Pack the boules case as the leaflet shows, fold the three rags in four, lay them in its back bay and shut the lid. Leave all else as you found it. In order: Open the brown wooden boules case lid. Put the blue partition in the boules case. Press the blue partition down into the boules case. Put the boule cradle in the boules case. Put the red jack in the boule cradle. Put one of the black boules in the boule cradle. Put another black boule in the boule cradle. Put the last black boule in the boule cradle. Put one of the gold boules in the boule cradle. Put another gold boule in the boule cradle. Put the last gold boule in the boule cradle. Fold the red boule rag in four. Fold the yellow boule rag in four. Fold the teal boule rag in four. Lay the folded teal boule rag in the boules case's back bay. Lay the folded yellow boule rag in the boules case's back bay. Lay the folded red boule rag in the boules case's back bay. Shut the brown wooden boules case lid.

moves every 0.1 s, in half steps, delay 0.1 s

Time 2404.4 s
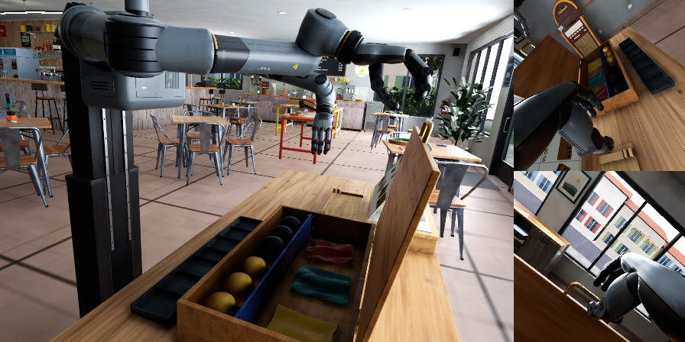C516 R579508417545587482582451469030t517524623i526570624m506571624r485571621e454494398 L558561549500600499516501599050t517486624i527420625m506420625r484420621e491485607

R530498502499508496500 L495502510
R520498501499506498500 L496502506
R511498500
L500500500
R499500498499500498500
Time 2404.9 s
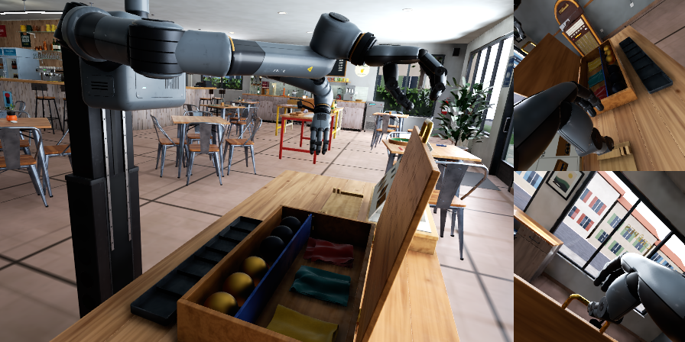C516 R584508418546586479579450466030t517524623i526570625m506570624r485570621e458494403 L558562551500600499515501599050t517486624i527420625m506420625r484420621e490485607

hold
hold
R501504496
R504510492
R505516490
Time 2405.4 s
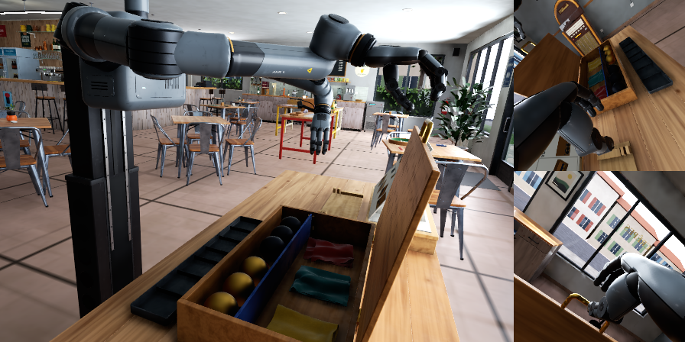C516 R584509417546586479579449466030t517524623i526570625m506570624r485570621e458494402 L558562551500600499515501599050t517486624i527420625m506420625r484420621e490485607

R505520490
R507520489
R507518489m500501500
R508518493t500504500i500498500m500499500
R511520494t500501500i500499500
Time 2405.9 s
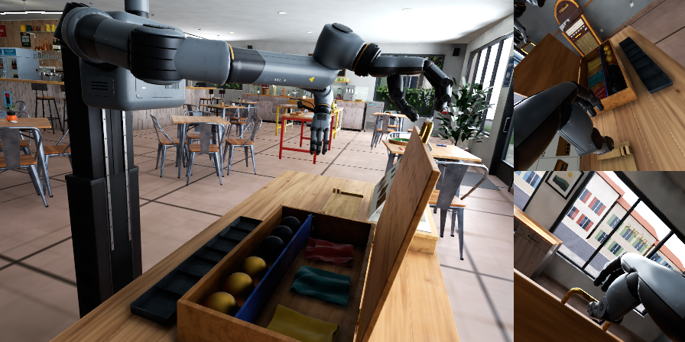C516 R586514414546586479579449466029t517524623i526570625m506570624r485570621e459496403 L558562551500600499515501599050t517486624i527420625m506420625r484420621e490485607

R511518496t500503500i500498500
R509516497t500498500i500501500
R507514495i500501500
R505512496t500498500i500501500r500499500
R504508499i500499500
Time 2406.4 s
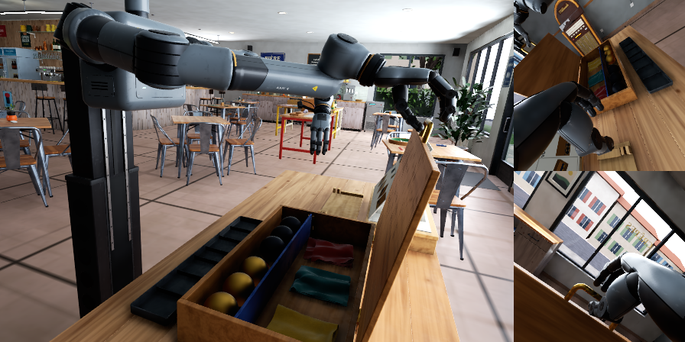C516 R589518413546586479579449466029t517524623i526570625m506569624r485570621e460498406 L558562551500600499515501599050t517486624i527420625m506420625r484420621e490485607

R501504497i500499500
R501502497
hold
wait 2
Rt500504500i500495500m500496500r500495500
hold
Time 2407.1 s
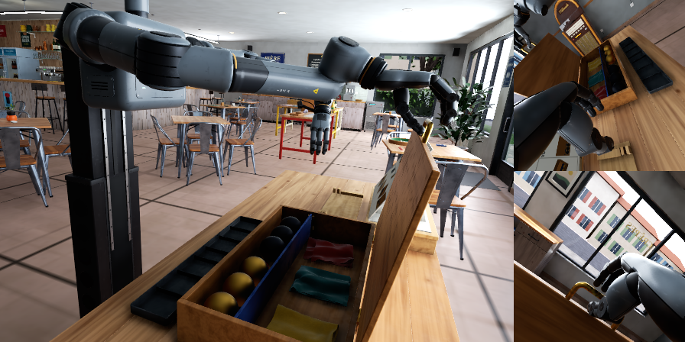C516 R589519413546586479579449466028t517524623i525569625m506569624r485569621e460498406 L558562551500600499515501599050t517486624i527420625m506420625r484420621e490485607

Rt500504500i500495500m500496500r500495500
Rt500503500m500497500
Rt500503499i500498499m500499500
Rt499500500i500499500m500499500
Rt500502500i500498500
Rt501509498i500494499m500497499
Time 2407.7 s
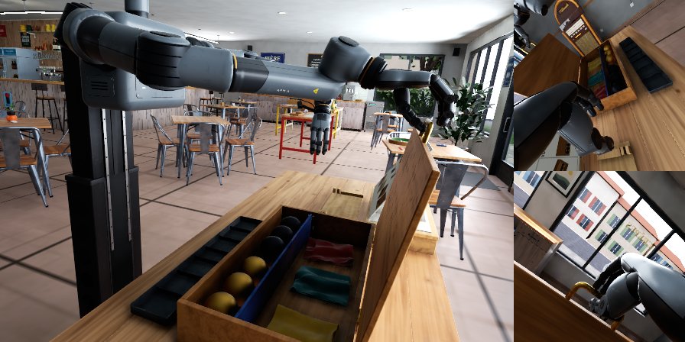C516 R589519413546586479579449466017t517530623i525562624m506564624r486563621e460498406 L558562551500600499515501599050t517486624i527420625m506420625r484420621e490485607

Rt500500501i500501500m500499500
Rt500498501
Rt500496501i500498501m500497501r500495500
Rt500498500i500496500
Ri500495500m500495500r500495500
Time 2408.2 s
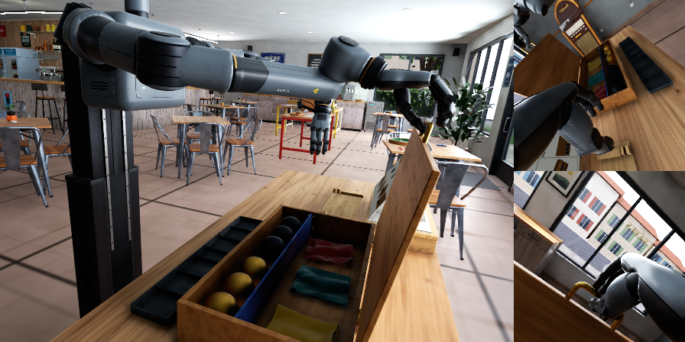C516 R589519412546586479579449466014t517529624i525559625m506560625r486560621e460498406 L558562551500600499515501599050t517486624i527420625m506420625r484420621e490485607

Ri499495500m500495500r500495500
Ri500495500m500495500r500495500
Ri499495500m500495500r500495500
Rt500503500i500498500m500499500r500496500
Rt500510498i500495498m500498499
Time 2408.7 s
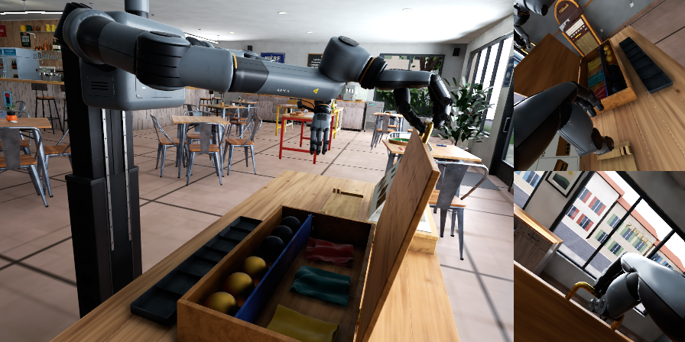C516 R589519413546586479579449466007t517530624i524553625m506554625r487553621e460498406 L558562551500600499515501599050t517486624i527420625m506420625r484420621e490485607

Rt500505500i500499500m500498500
Rt500501500m500499500r500498500
Rt501508498i500496498m500498499r500495500
Rt502516495i499491496m500497498r500497499
Rt502520492i499489495m500496497r500495498
Rt502519493i499491496m500497498r500495498
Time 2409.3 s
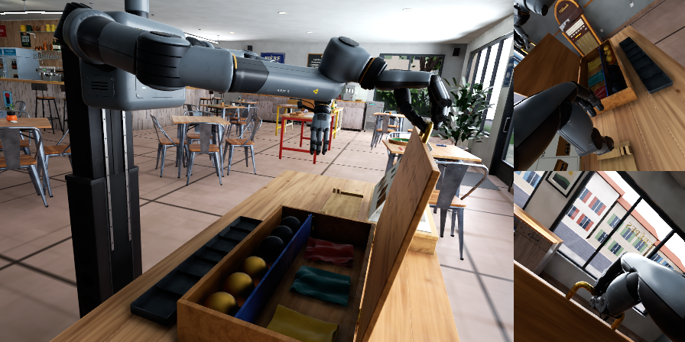C516 R589519413546586479579449466000t517535623i524549624m506550623r487550622e460499406 L558562551500600499515501599050t517486624i527420625m506420625r484420621e490485607

Ri499490496m500497499
R498494501
Rr500495498
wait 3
R498494501
R496492501
R496490501
hold
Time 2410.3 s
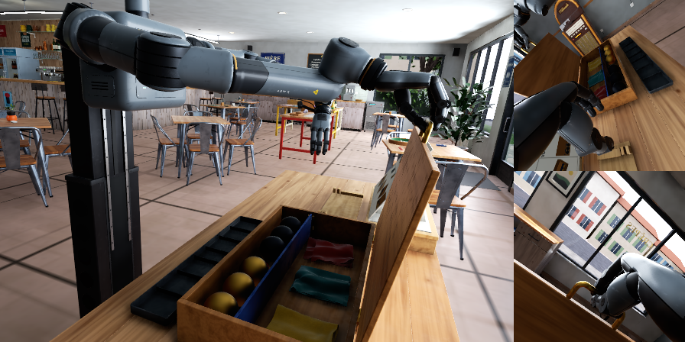C516 R589519413546586479579449466000t517536623i524549624m506549623r487549622e460499406 L558562551500600499515501599050t517486624i527420625m506420625r484420621e490485607

hold
R492490503
R488490507
R480490509501500502500e491490486
R471490515
R464490517501500502500
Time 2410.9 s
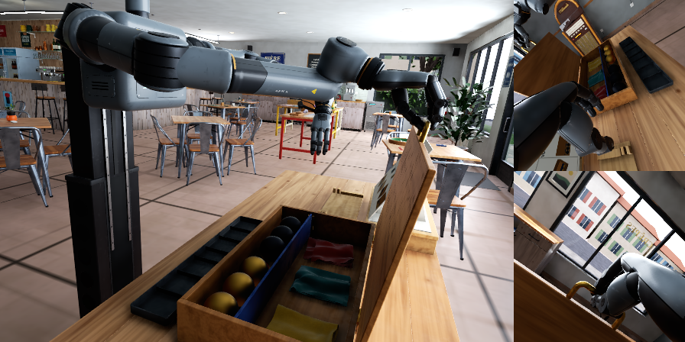C516 R587519414546586479579450466000t517535623i524549624m506549623r487549622e458498403 L558562551499600499515501599050t517486624i527420625m506420625r484420621e490485607

R460490519501500504500
R452492520
R446492522501500504500
R444490522502502506500
R447492523e477496478
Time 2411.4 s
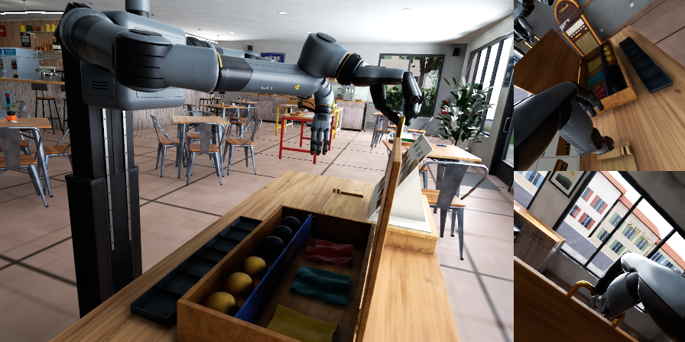C516 R575518419544588480581452466000t517536623i524549624m506549623r487549622e451499397 L558562551499600499515501599050t517486624i527420625m506420625r484420621e490485607

R445494524501500504500
R443496525502500506500
R444498522
R445500520501500504500
R445502520
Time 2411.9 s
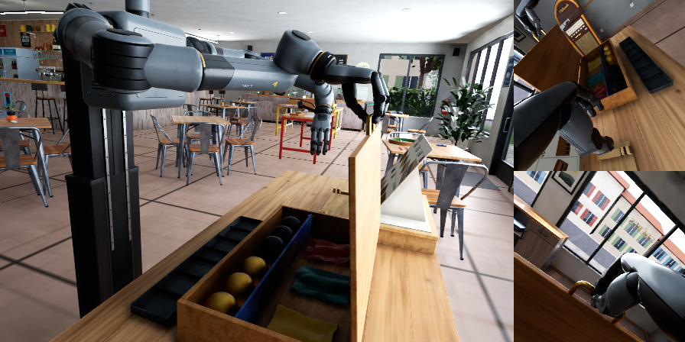C516 R562519424541589481582455465000t517536623i524548624m506549623r487548622e444501392 L558562551499600499515501599050t517486624i527420625m506420625r484420621e490485607

R445504518499500504500i499492497r500495497e477502485
R445506520e477500485
R447508519501502504500e478502487
R447510519i499491496e479506489
R445512518r500496498e477508489
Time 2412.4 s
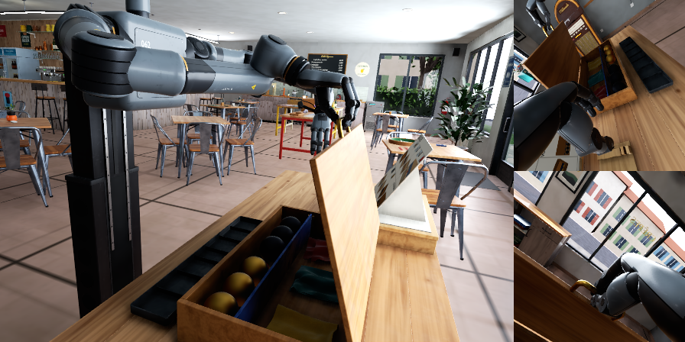C516 R549523430539590482583457464000t517536623i524549624m506548622r487548621e439502388 L558562551499600499515501599050t517486624i527420625m506420625r484420621e490485607

R445514520501500502500e474510488
R445516520501500504500e480508492
R445520518i499492496e481510494
R449520516e478512493
R449522516e476516494
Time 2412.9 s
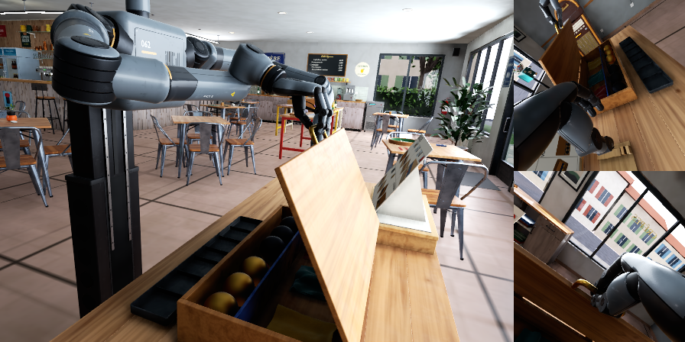C516 R536529435538591483584458464000t517537622i524548624m506548622r487548621e433506386 L558562551499600499515501599050t517486624i527420625m506420625r484420621e490485607

R449524516t501517494i499490496m500498499e479514495
R449526516e479514495
R450528516e480514497
R452530515e480516499
R455530516e483516500
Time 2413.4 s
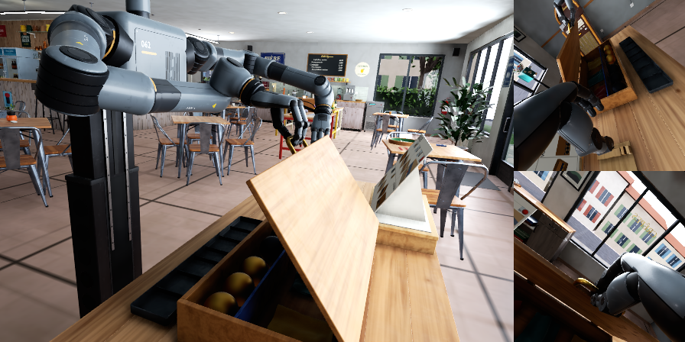C516 R525537440538591483584458464000t517538623i524549624m506548622r487548621e427510386 L558562551499600499515501599050t517486624i527420625m506420625r484420621e490485607

R455532516e483518500
R453534517e482518502
R455536516e482520502
R457538516e482520502
R457540516e482520504
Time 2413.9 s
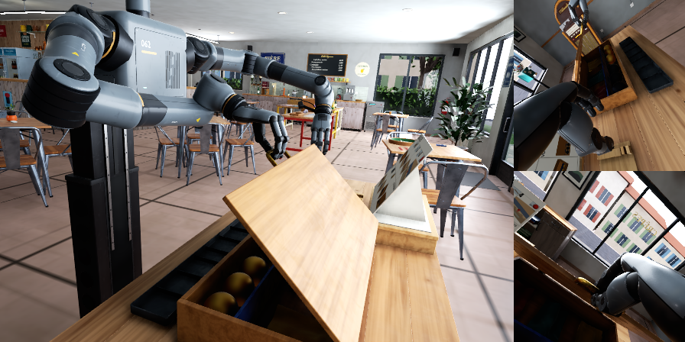C516 R515546444538591482583458464000t517538623i524549624m506548622r487548621e423515386 L558562551499600499515501599050t517486624i527420625m506420625r484420621e490485607

R459542515e482520504
R459544515e481520505
R460544512e481520507
R462544514e483520506
R464546513e483520506
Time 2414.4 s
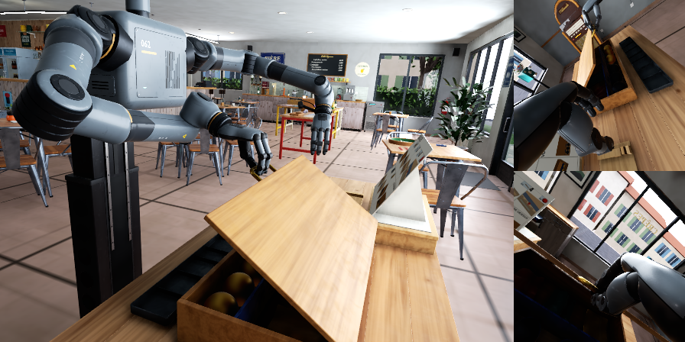C516 R507558447538591483583458464000t517538623i524549624m506548622r487548621e418521388 L558562551499600499515501599050t517486624i527420625m506420625r484420621e490485607

R465546510e483518506
R467548508e483518506
R469552507e486518507
R471554508t500516494i499488495m500497499e486518509
R472554506e489516510
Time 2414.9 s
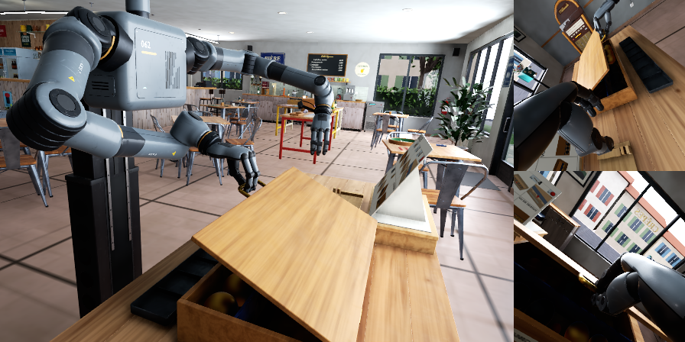C516 R500571450538591483583458464000t517538623i524549624m506548622r487548621e415526390 L558562551499600499515501599050t517486624i527420625m506420625r484420621e490485607

R474554505
R478550504
R482544502t501517494
R483538500
R485532499
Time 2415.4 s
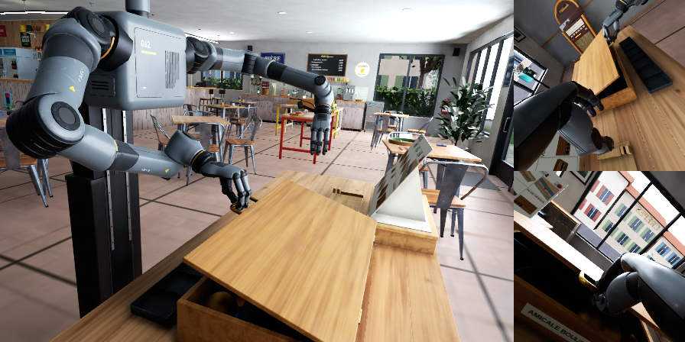C516 R496583451538591483583458464000t517538623i524549624m506547622r487548621e412530392 L558562551500600499515501599050t517486624i527420625m506420625r484420621e490485607

R487524498i499488495
R489518498
hold
R490506497i499487494
hold
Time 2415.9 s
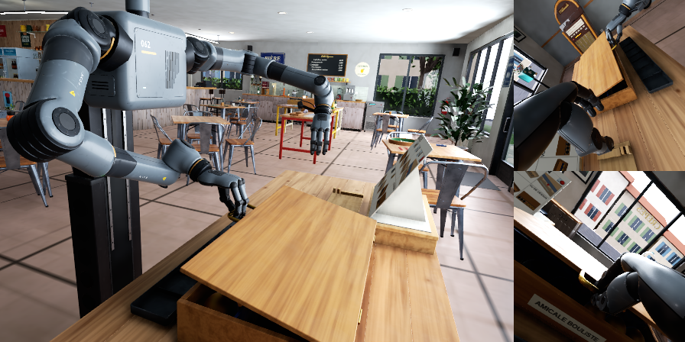C516 R495587452538591483583458464000t517538623i524549624m506547622r487548621e412531393 L558562551500600499515501599050t517486624i527420625m506420625r484420621e490485607

hold
R490504497i499488495
R490508497e504498499
R489514500
R490520502i499486494
R488524502
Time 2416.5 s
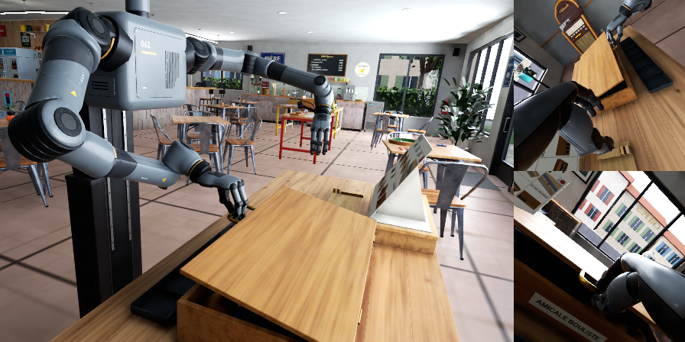C516 R495589452538591483583458464000t517538623i524550625m506547622r487548621e412532394 L558562551500600499515501599050t517486624i527420625m506420625r484420621e490485607

R488526502
R487526500
R487526500
R489526500
R490524502
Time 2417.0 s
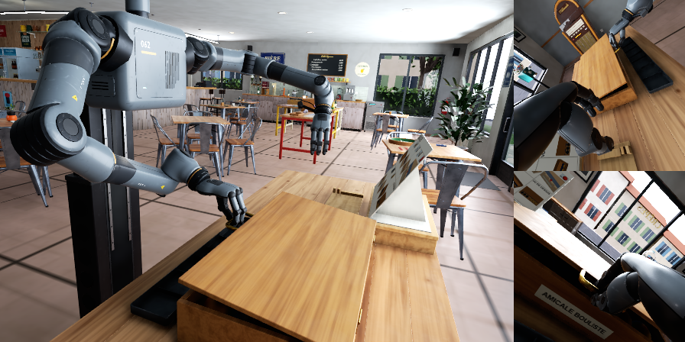C516 R494595452538591483583458464000t517538623i524549625m506547622r487548621e412534395 L558562551500600499515501599050t517486624i527420625m506420625r484420621e490485607

R490524502
R490526502e505504507
R492524501
R492520501
R492518501
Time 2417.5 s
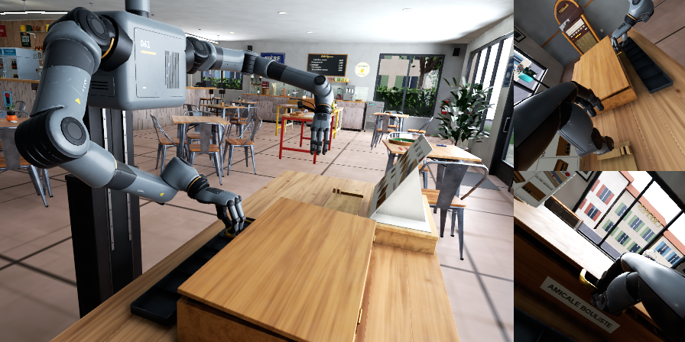C516 R494601453538591483583458464000t517538623i524549624m506546622r487547620e412535397 L558562551500600499515501599050t517486624i527420625m506420625r484420621e490485607

R491516499t501518493r500498499
R491512499
R491508499
R491506499
hold
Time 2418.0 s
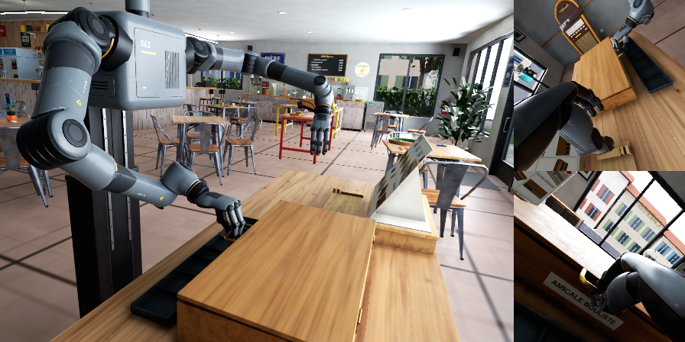C516 R494603453538591483583458464000t517538623i524549624m506546622r487547620e412536398 L558562551500600499515501599050t517486624i527420625m506420625r484420621e490485607

hold
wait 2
R494506500
R494508500
hold
R494508500
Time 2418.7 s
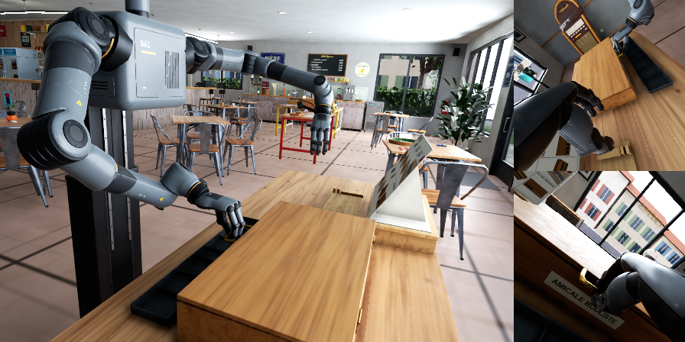C516 R494604453538591483583458464000t517538623i524549624m506546622r487547620e412536398 L558562551500600499515501599050t517486624i527420625m506420625r484420621e490485607

R493510498
hold
hold
hold
R493508498t501509497i499493498m500499500r500499500
R494506500t499500500i500499500m500499500r500499500
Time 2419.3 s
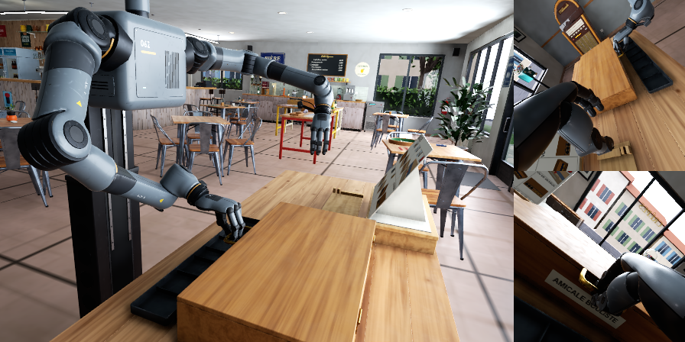C516 R494605453538591483583458464000t517538623i524549624m506546622r487547620e412536398 L558562551500600499515501599050t517486624i527420625m506420625r484420621e490485607

Rt500499500i500501500m500501500r500501500
Rt500499500i500503501m500502500r500502500
Rt500499500i500502500m500503500r500504500
Rt500498500i500505501m500504500
Rt500496500i501509499m500509501r499508500
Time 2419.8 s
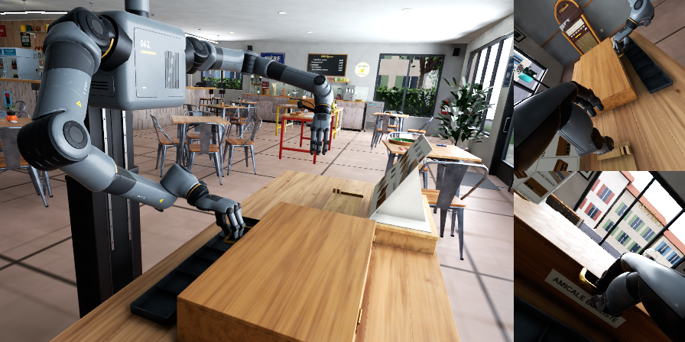C516 R493605453538591483583459464000t517535623i524553625m506549622r487550621e412536398 L558562551500600499515501599050t517486624i527420625m506420625r484420621e490485607

Rt500497500i501511500m500509502r499508500
Rt500499500i500505499m500507502r499508500
Rt500501500m500505501
Rt500496500i500503500m500510501r499507500 L499500503
R500500500m500512501
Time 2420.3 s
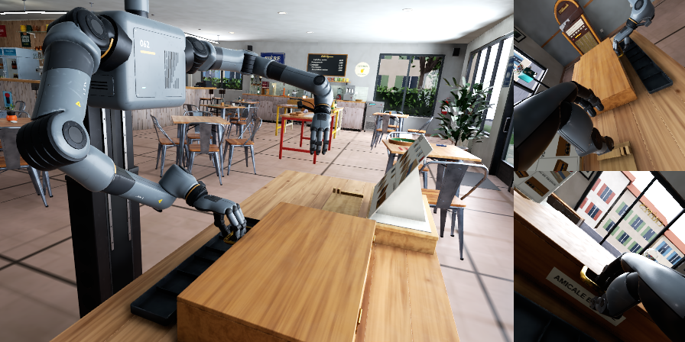C516 R493605453537591483584459464010t517533624i525561625m506557623r486560621e412537398 L558562551500600499515501599050t517486624i527420625m506420625r484420621e490485607

Rm500513502 L500500500
R504498499m500512503
Rm500512503
Rm500512503
Rm500513503
L503500497
Rm500513503
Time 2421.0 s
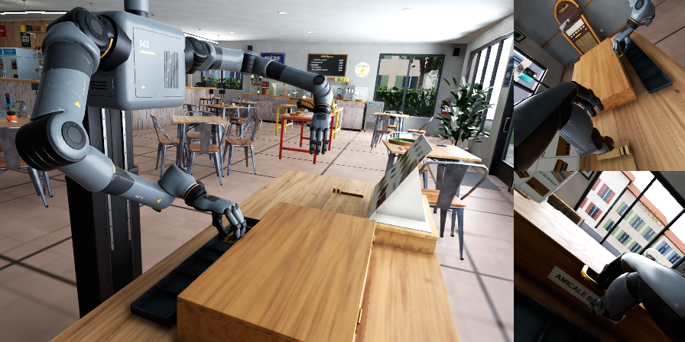C516 R492606453537591483584459464019t517529623i525565625m506562623r486565621e412537398 L557562551500600499515501599050t517486624i527420625m506420625r484420621e490485607

Rm500514503
Rm500514504
R508498497
R505498496m500514504
R501496497m500514503
R499496498
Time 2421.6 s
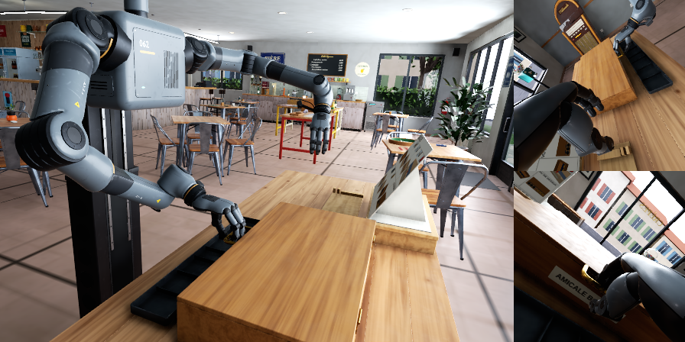C516 R491605453537591483584459464020t516529623i525565625m506566625r486565621e411537398 L558562551500600499515501599050t517486624i527420625m506420625r484420621e490485607

R500498500
Rm500510502
Rm500508502
Rm500506501
Rm500505501
Rm500504501
R506496498m500503501
R506492498m500502500
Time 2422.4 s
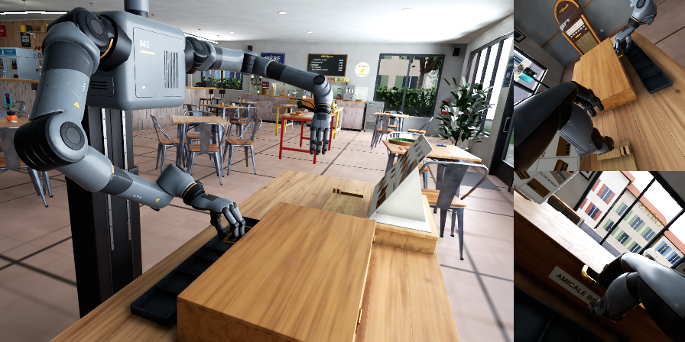C516 R491605454538591483584459464022t516528623i525565625m506569626r486566621e411537398 L558562551500600499515501599050t517486624i527420625m506420625r484420621e490485607

R503488497m500501500
R501486497m500499500 L500500500
R500484500m500496499
R500484500m500495499
R500484500m500496499e506492494
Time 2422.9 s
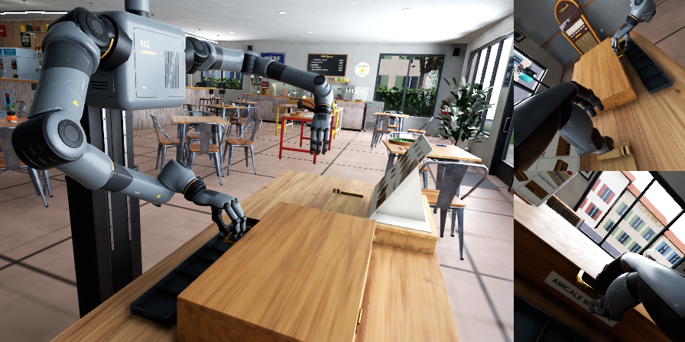C516 R491601453537591483584459464021t516528623i525565625m506567625r486565621e411536397 L558562551500600499515501599050t517486624i527420625m506420625r484420621e490485607

R500484500
R500484500
R500484500
R500486500
R500492500
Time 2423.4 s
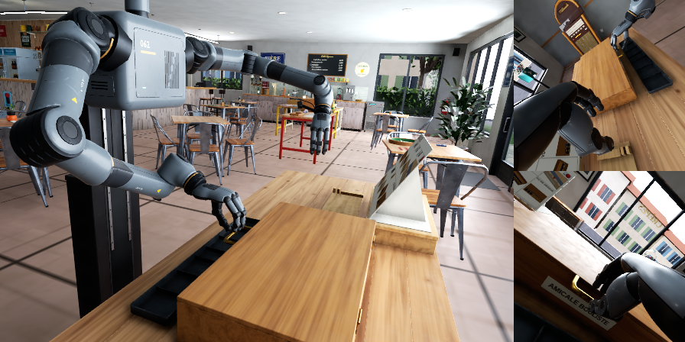C516 R491597453537591483584459464020t516528623i525565625m506565625r486565621e411534396 L558562551500600499515501599050t517486624i527420625m506420625r484420621e490485607

hold
hold
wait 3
R500504500
hold
hold
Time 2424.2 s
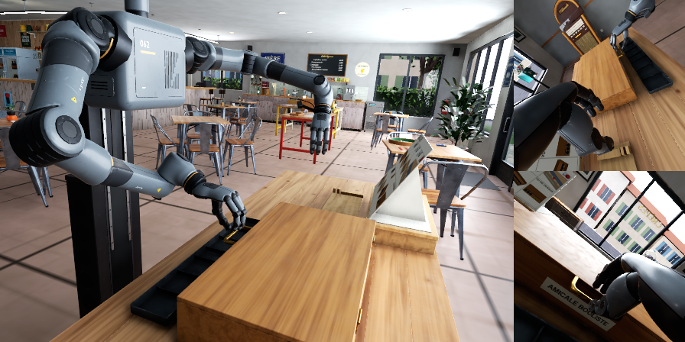C516 R492597453537591483584459464020t516528623i525565625m506565625r486565621e411534396 L558562551500600499515501599050t517486624i527420625m506420625r484420621e490485607

hold
R496488495t500498500i500502500m500502500r500502500
R492476490501500504500i500503500
R488462485503500508500t500494500i501506500m500506500r499506500
R486450484503500508500t500498500i500502500m500502500r500502500e490466472
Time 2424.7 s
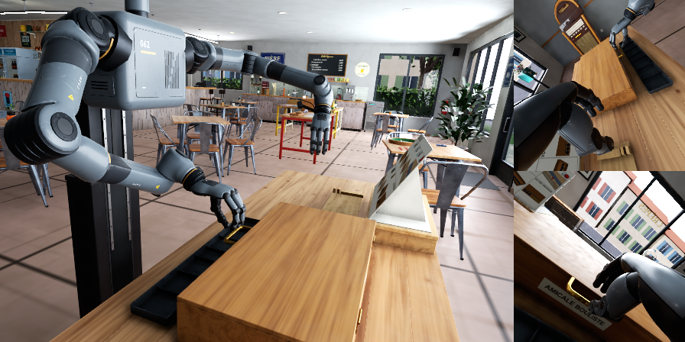C516 R490593451535592484585462464026t516526624i525568625m506568625r486568621e409531393 L558562551500600499515501599050t517486624i527420625m506420625r484420621e490485607

R485444476503500509500t500494500i501506500m500506500r499506500
R485448469504500511500t500498500i500501500m500501500r500501500
R486454461503500509500t500493500i501506500m500506500r499506500
R486462454503500508500t500498500i500501500m500501500r500501500
R485468448503500508500t500494500i501506500m500506500r499506500
